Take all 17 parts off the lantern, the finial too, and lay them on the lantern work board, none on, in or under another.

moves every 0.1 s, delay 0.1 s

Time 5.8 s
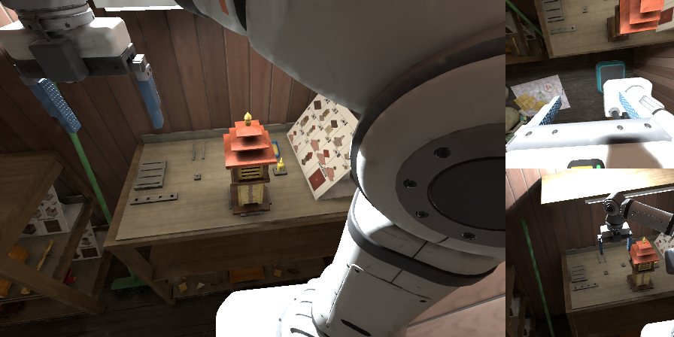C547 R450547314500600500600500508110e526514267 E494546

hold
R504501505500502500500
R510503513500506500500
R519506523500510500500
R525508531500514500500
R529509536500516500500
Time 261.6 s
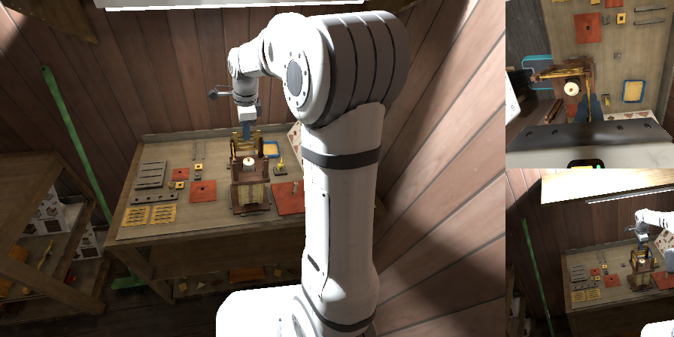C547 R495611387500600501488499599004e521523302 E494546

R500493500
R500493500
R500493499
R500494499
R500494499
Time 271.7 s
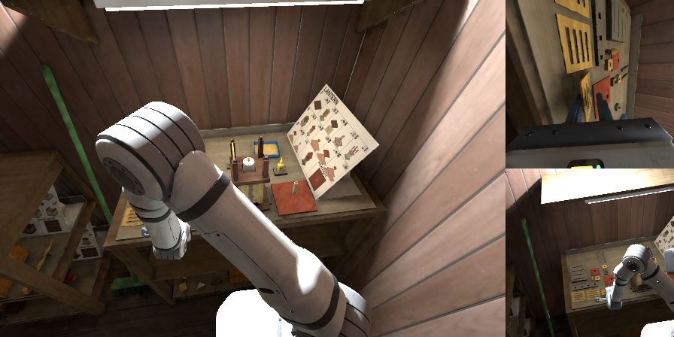C547 R442668356490558581493419558027e469545297 E494546

hold
R500500500500500500508
hold
R500499500500500500509
hold
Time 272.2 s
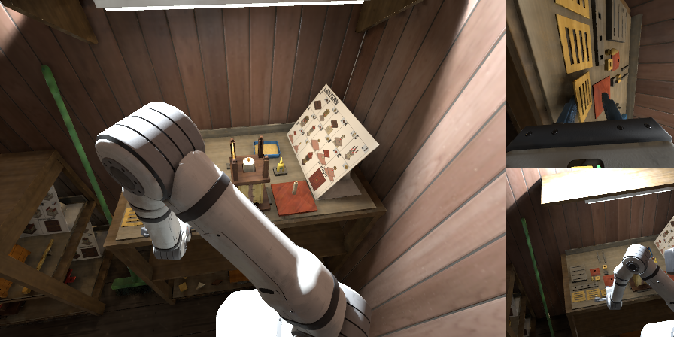C547 R441668356490558581493419558044e469545297 E494546

R500500500
hold
hold
hold
R500499497
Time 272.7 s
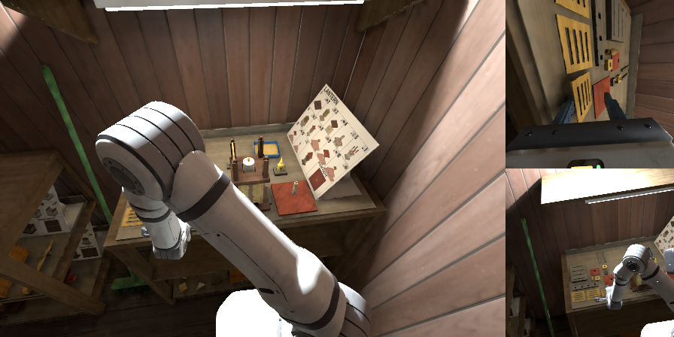C547 R441668356490558581493419558053e469545297 E494546

R501499494
R501499492
R502500492
R502500492
R502499492
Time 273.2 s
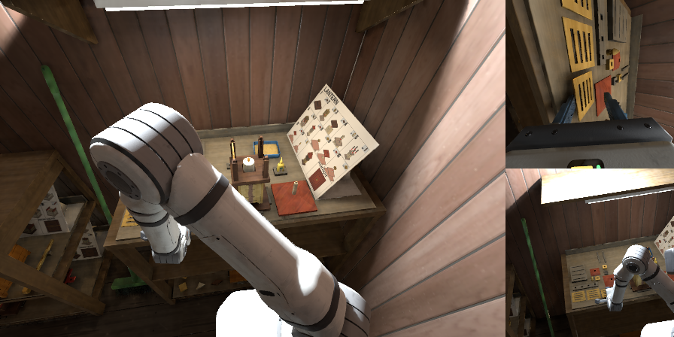C547 R442668353490558581493419558053e469544295 E494546

R501499492
R500498493
R500497495
R500495496
R501494496
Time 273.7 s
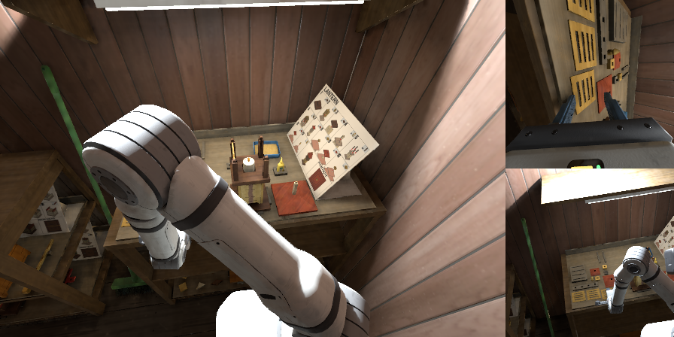C547 R442667349490558581493419558053e469543293 E494546

R500493495
R500493495
R500493495
R501493495
R501494495
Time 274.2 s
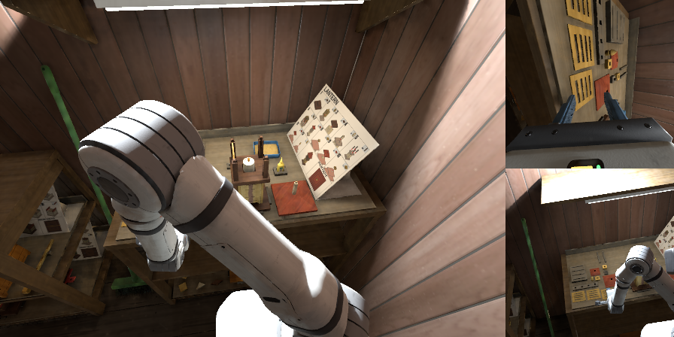C547 R442664347490558581493419558053e471540290 E494546

hold
hold
hold
R500489501500500500496
R501478501
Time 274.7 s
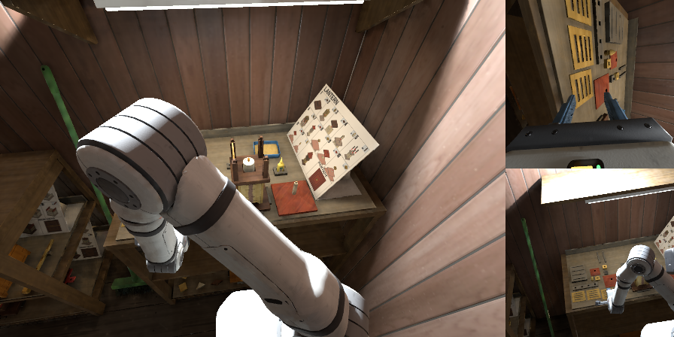C547 R443663346490558581493419558053e472539289 E494546

R502467502499500500500
R502464503497502501496
R504466506493505502500
R507472508490507503496
R508476510488508504500
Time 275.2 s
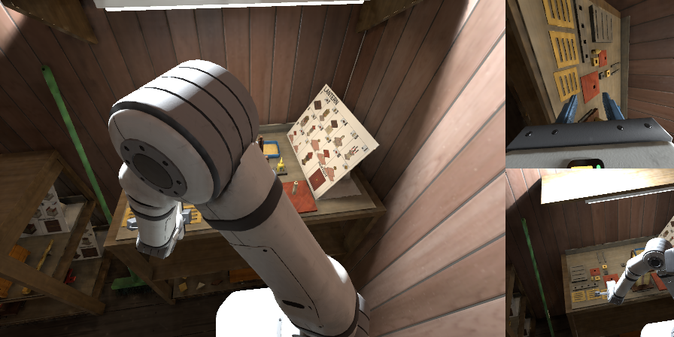C547 R444647348492564577497423564043e486528285 E494546

R508477510487508504496
R507476510487508504500
R507476509487508504496
R506476509487508504500
R506476509487508503496
